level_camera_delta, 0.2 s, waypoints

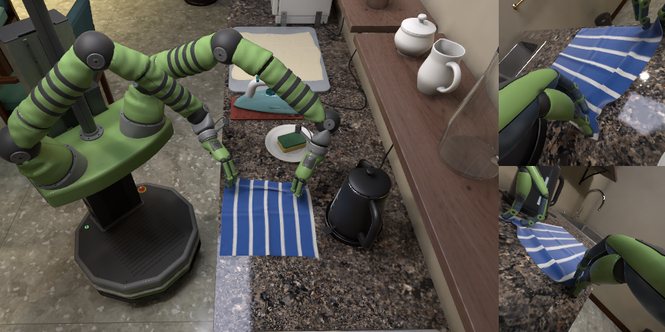R -65 967 768, 19 91 -37, 42 -42 -80, 14, tips 16 27 146, 23 56 144, 6 55 143. L 186 975 751, 4 100 7, 50 -8 86, 26, tips 15 -19 147, 22 -61 143, 6 -59 143. Camera 991, 1 76 65, 100 -1 0

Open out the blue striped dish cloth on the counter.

R498499503505499502507t499496500i500503500m500503500 L501500504500500500512t500509499i501490500m500495500
